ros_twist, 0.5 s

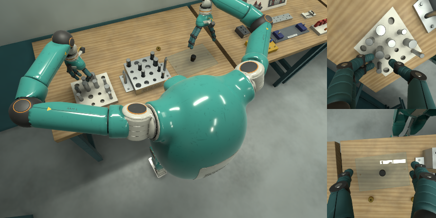R 371 -273 1047, -34 1 -94, 2 100 0, 126, tips 0 -75 146, 12 74 147, -12 74 147. L 417 370 997, 0 0 -100, -71 -70 1, 32, tips 0 25 145, 12 -24 146, -12 -24 147. Base. Camera -211 302 1771, 37 -26 -89, -43 -90 8

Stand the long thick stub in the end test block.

right_twist: {linear: {x: 0.000, y: 0.000, z: 0.000}, angular: {x: 0.00, y: 0.00, z: 0.00}}
right_gripper: {position: 0.126}
right_thumb: {thumb_x: 0.000, thumb_y: 0.000, thumb_z: 0.000}
right_index: {index_x: 0.000, index_y: 0.000, index_z: 0.000}
right_middle: {middle_x: 0.000, middle_y: 0.000, middle_z: 0.000}
left_twist: {linear: {x: 0.002, y: 0.004, z: -0.081}, angular: {x: 0.00, y: 0.00, z: 0.00}}
left_gripper: {position: 0.032}
left_thumb: {thumb_x: 0.000, thumb_y: 0.000, thumb_z: 0.000}
left_index: {index_x: 0.000, index_y: 0.000, index_z: 0.000}
left_middle: {middle_x: 0.000, middle_y: 0.000, middle_z: 0.000}
cmd_vel: {linear: {x: 0.000, y: 0.000}, angular: {z: 0.000}}
